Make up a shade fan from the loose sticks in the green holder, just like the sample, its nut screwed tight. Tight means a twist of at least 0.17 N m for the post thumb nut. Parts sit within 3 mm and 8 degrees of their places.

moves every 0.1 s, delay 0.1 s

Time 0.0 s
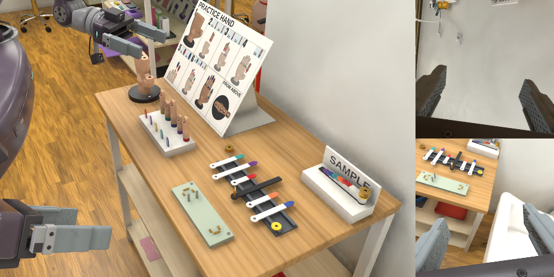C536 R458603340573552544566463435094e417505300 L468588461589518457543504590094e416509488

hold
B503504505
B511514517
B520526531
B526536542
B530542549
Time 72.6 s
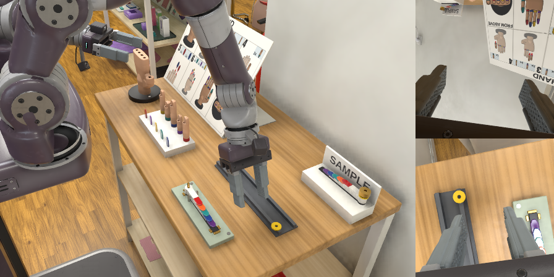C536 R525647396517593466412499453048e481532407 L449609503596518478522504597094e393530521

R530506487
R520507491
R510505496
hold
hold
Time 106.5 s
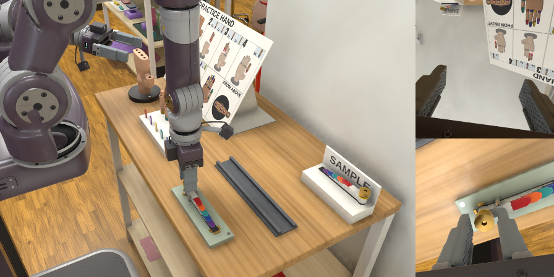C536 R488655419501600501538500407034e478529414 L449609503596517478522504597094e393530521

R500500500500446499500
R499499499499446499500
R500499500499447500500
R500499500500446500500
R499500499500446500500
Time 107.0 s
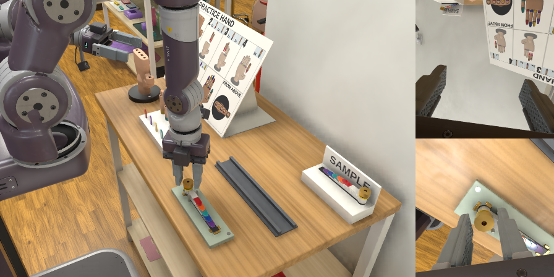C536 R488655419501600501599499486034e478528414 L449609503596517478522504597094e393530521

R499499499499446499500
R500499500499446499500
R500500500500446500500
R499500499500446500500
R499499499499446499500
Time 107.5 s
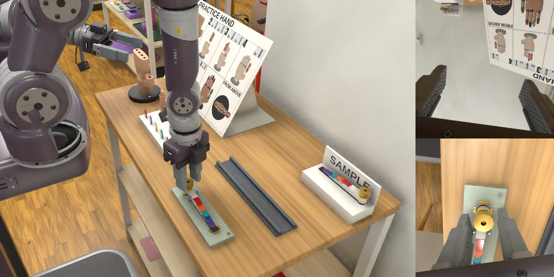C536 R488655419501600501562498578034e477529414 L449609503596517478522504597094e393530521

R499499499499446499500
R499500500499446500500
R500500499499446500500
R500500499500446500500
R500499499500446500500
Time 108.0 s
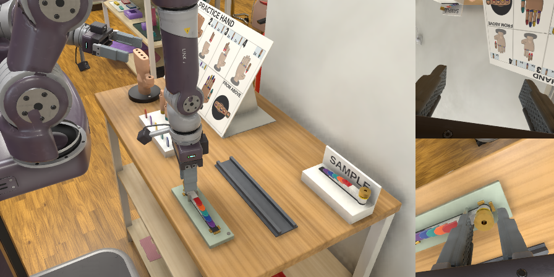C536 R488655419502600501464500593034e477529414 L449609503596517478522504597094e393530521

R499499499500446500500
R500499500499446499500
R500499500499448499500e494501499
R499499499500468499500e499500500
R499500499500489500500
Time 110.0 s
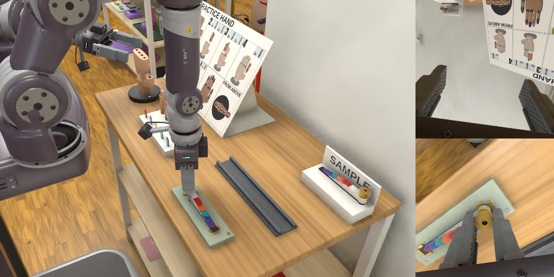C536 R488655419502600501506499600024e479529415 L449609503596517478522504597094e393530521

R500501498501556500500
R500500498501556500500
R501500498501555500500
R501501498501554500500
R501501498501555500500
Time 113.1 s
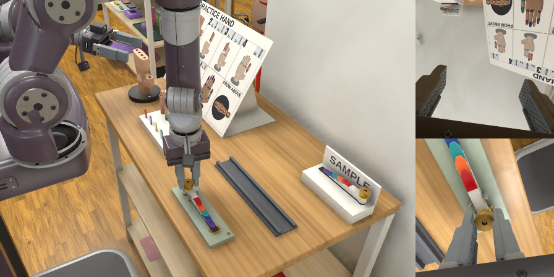C536 R488655419501600502404501472024e478529414 L449609503596517478522504597094e393530521

R500499499500499500500
R500499499499483499500
R500499499499461499500
R500498499500448499500
R500498499500446500500
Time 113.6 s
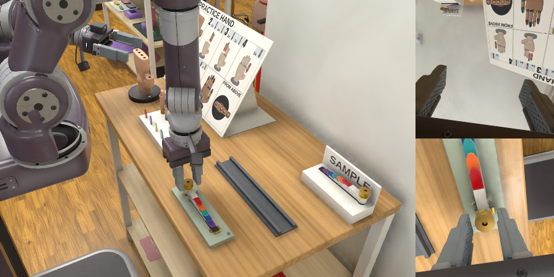C536 R488656419501600501416502446034e478529414 L449609503596517478522504597094e393530521

R499499499499446500500
R499500500499446499500
R500499500500446499500
R500499499500445500500
R500499499499446500500
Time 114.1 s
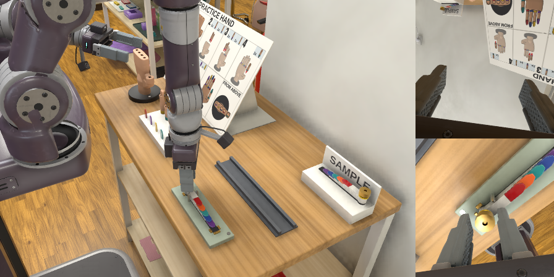C536 R488655419501600501493501400034e478529414 L449609503596518478522504597094e393530521

R500500500500447499500
R499500500500446499500
R499499499500445499500
R500499500499446499500
R500499500499446500500
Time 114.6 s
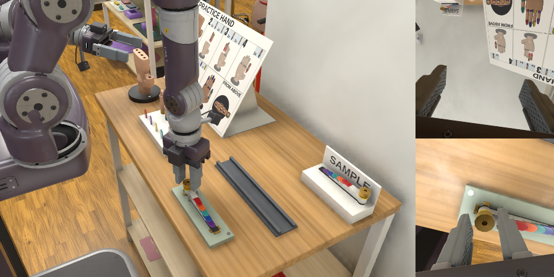C536 R488655419502600501588499453034e477529414 L449609503596517478522504597094e393530521

R499499499499446500500
R499500499500446500500
R499500499500446500500
R500499499499446499500
R500499500499446499500
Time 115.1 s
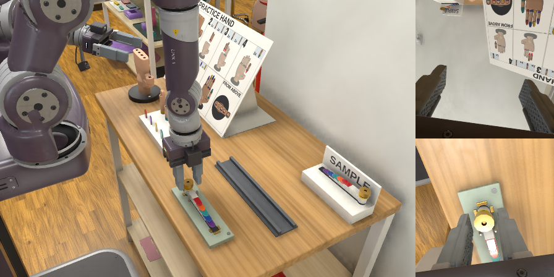C536 R488655419501600501586498552034e477529414 L449609503596517478522504597094e393530521

R500499500500446500500
R499500499500446500500
R499500499499446499500
R499499499499447499500
R499499499499447500500
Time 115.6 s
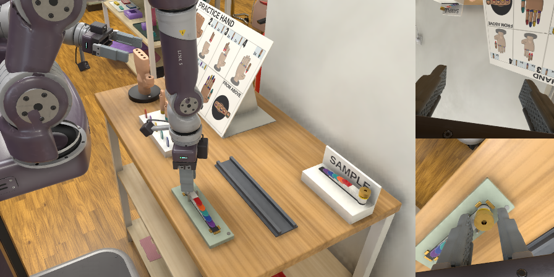C536 R488655419502600501498499600034e476529413 L449609503596517478522504597094e393530521

R500500500499445500500
R500500500500446500500
R499499499500446500500
R499499499499447499500
R500499499500463499500e494501498
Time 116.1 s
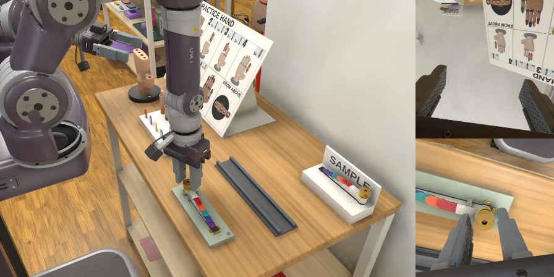C536 R488655419501600501413500549034e479529414 L449609503596518478522504597094e393530521

R500499499500485500500e500500500
R500499500500497500500e501500501
R500500500500500500487e499500500
Re476505488
Re476505488
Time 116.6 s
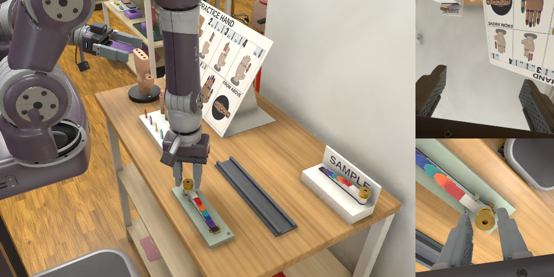C536 R488655419501600501401501517034e478529414 L449609503596517478522504597094e393531521

Re476505488
R500499499500501500490e500500500
R500499499500517500490e500500500
R500500498500539500490e501501499
R500500498501551500500e500502499
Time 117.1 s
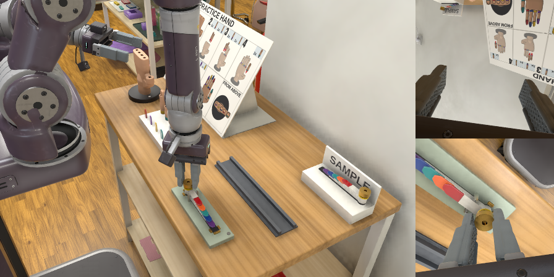C536 R488655419501600501404501527024e478529414 L449609503596517478522504597094e393530521

R500500498501554501500
R500501498501555501500
R500501498501554501500
R500500498501555500500
R500500498501555500500
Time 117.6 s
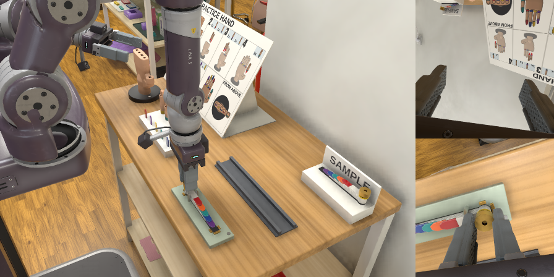C536 R488656419501600501471499596024e480529415 L449609503596517478522504597094e393530521

R500500498501554501500
R500500498501555501500
R500500498501556500500
R500500498501555500500
R500500498501555500500
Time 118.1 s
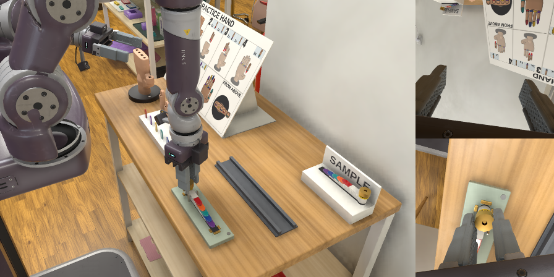C536 R488656419501600500568499573024e479529414 L449609503596517478522504597094e393530521

R500500498501555500500
R500500498501555500500
R500500498501555500500
R500500498500555500500
R500500498500554500500
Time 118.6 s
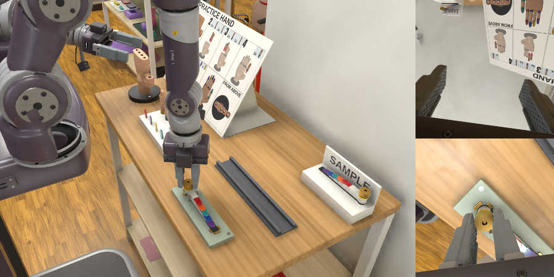C536 R488656419501600501599499489024e477529413 L449609503596517478522504597094e393530521

R500500498500555500500
R500499498500554500500
R500499498500538500500
R500500498500516500500
hold
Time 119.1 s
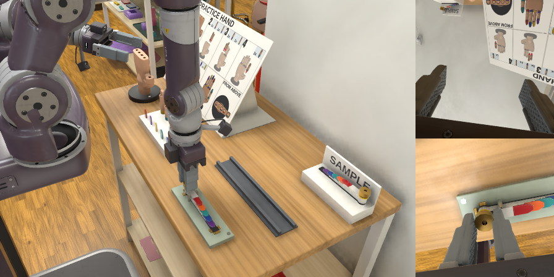C536 R488656419501600501541501409024e478529414 L449609503596517478522504597094e393530521

hold
R500500498500500500514
R500499498500500500510
hold
R500500499
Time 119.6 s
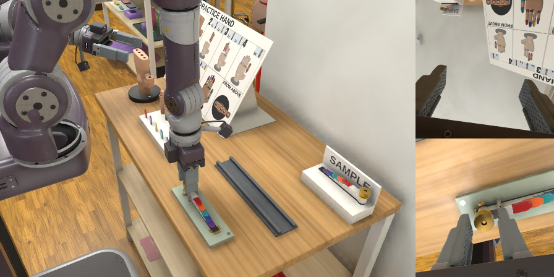C536 R488656419501600501538501408034e478529414 L449609503596517478522504597094e393530521

hold
R499499500500484499500
R499499500500461499500
R500499500500449500500
R499499500499446500500
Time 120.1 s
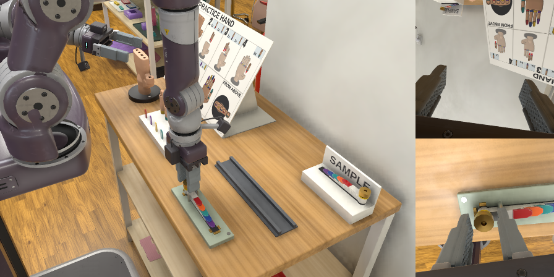C536 R488656419502600501563500422034e477529414 L449609503596517478522504597094e393530521

R499499500499446499500
R500499500500446499500
R500499499500446500500
R499499499499446500500
R499499500499446499500
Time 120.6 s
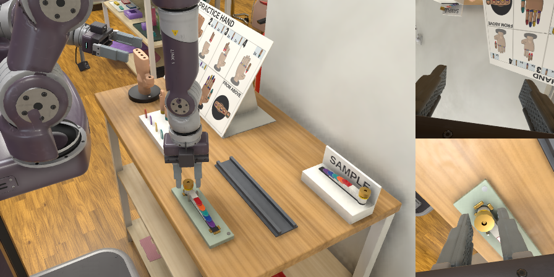C536 R488655419501600501599499514034e477529414 L449609503596517478522504597094e393530521

R500500500500446500500
R500500499500447500500
R499499499499447499500
R499499499499447499500
R499500499499446500500
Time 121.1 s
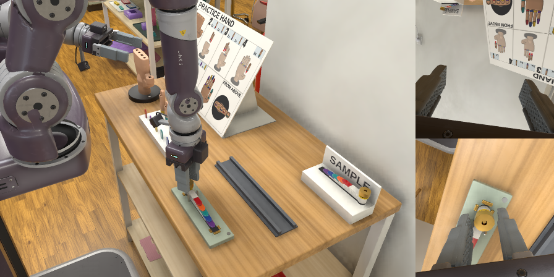C536 R488655419502600501539498592034e476529413 L449609503596517478522504597094e393530521

R500500499499446500500
R500499500500447500500
R499499500500447500500
R499500499499447499500
R500499499499446499500
